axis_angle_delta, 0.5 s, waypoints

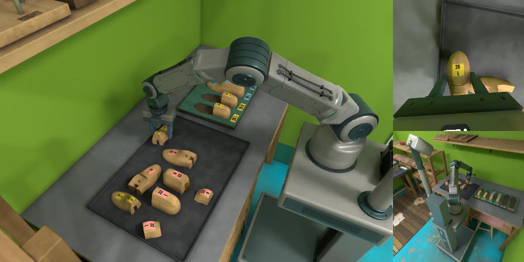R 648 131 57, 0 0 -100, -98 -19 0, 56. Base. Camera 202 727 802, 31 -63 -71, -90 -44 0

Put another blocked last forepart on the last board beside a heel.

position: -3.2 -11.3 1.2; rotation: 0.00 0.01 1.00 35.9; gripper: 5.1
base: 0.0 0.0 0.0
